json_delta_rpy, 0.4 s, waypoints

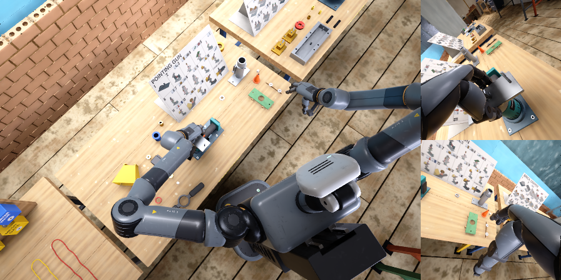R 394 -318 257, 0 0 -100, 100 0 0, 96, tips 17 -13 122, 29 106 123, 6 107 125, -18 107 121. L 487 147 145, 0 -1 -100, -36 93 -1, 48, tips 17 -14 124, 26 -79 125, 6 -78 125, -14 -43 57. Base. Camera 137 259 1302, 26 -14 -96, -48 -88 0

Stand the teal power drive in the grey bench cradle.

{"right": {"position": {"x": -1.3, "y": -0.3, "z": 0.3}, "rotation": {"roll": 0.0, "pitch": -0.1, "yaw": 0.0}}, "left": {"position": {"x": -0.6, "y": -0.7, "z": 1.0}, "rotation": {"roll": -0.1, "pitch": 0.0, "yaw": 0.0}, "grip": 0.56, "thumb": {"thumb_x": 0.0, "thumb_y": 3.2, "thumb_z": 0.0}, "index": {"index_x": 0.0, "index_y": -1.8, "index_z": 0.1}, "middle": {"middle_x": 0.0, "middle_y": -2.9, "middle_z": 0.3}, "ring": {"ring_x": 0.1, "ring_y": -0.1, "ring_z": 0.0}}}
